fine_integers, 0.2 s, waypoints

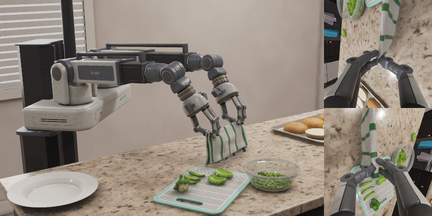R 646 -398 1039, 56 -4 -83, 78 -32 54, 0, tips 0 -13 144, 12 3 148, -12 3 145. L 714 -237 1039, 44 -36 -82, -77 32 -55, 0, tips 0 9 145, 12 -6 148, -12 -6 147. Camera 857 -1912 1503, -24 94 -24, 97 24 -3
64586,-39802,103877,21954,15601,6380,0,0,-1253,14416,1151,276,14759,-1151,269,14496,71395,-23708,103896,-15200,23946,-8433,0,0,937,14522,1152,-591,14760,-1151,-568,14654

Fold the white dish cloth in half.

64561,-39814,103843,21955,15607,6370,0,0,1021,13208,1152,-1942,13541,-1151,-1247,13680,71386,-23683,103860,-15195,23950,-8426,0,0,-1577,13099,1152,1702,13561,-1152,1381,13640
